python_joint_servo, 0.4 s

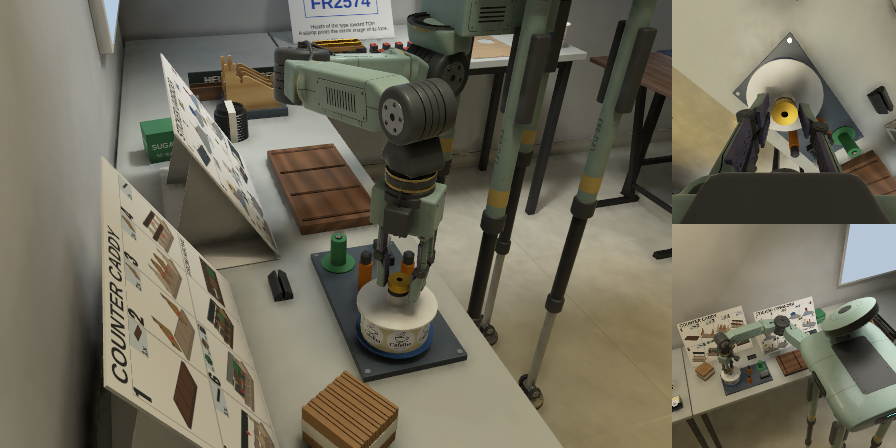R joints -20 99 -81 84 -82 100 -124, 487 505 123, 0 0 -100, 75 -66 0, 38. Torso joints 580. Base. Camera 748 1069 612, -23 -80 -55, -96 27 2
arm.servo_j([-0.351, 1.731, -1.411, 1.460, -1.425, 1.744, -2.160])
arm.gripper.move(0.038)
torso.move(0.580)
base.move(0.000, 0.000, 0.000)

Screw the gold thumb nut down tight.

arm.servo_j([-0.353, 1.737, -1.419, 1.456, -1.421, 1.740, -2.055])
arm.gripper.move(0.020)
